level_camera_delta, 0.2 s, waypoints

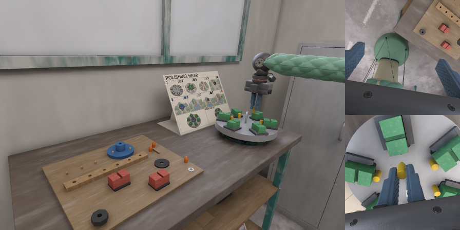R 405 264 901, 0 100 0, 63 0 -78, 13. L -282 -130 251, 0 100 0, 46 0 89, 110. Camera 401, 1 33 94, 100 -4 0

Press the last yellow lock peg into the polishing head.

R500525501500500500494 L500500500500500500500
